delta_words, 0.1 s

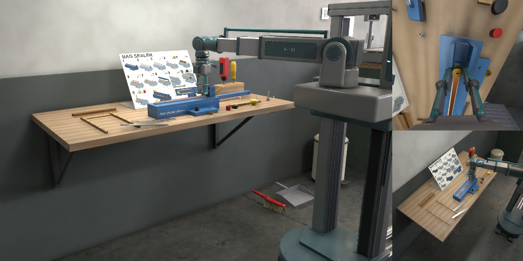R 26 315 1810, 0 100 0, 71 0 -70, 26. Base. Camera 1227, 0 27 96, 100 1 0

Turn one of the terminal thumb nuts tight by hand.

R right 2 ccw 38 B500500500
